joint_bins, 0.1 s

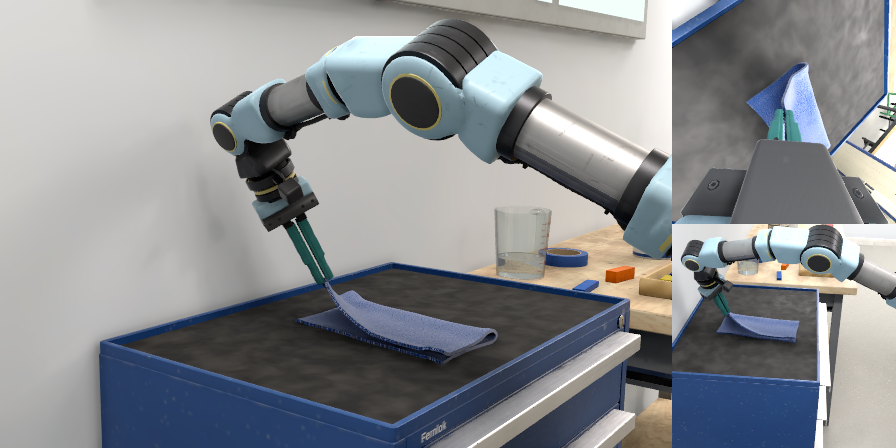R joints 32 58 -34 54 1 84 29, 537 -666 1034, -46 -13 -88, -88 -8 47, 3. Torso joints 699. Camera 678 540 1297, -13 -98 -16, -99 13 1

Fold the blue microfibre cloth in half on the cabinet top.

125 134 125 124 126 131 138 0 128
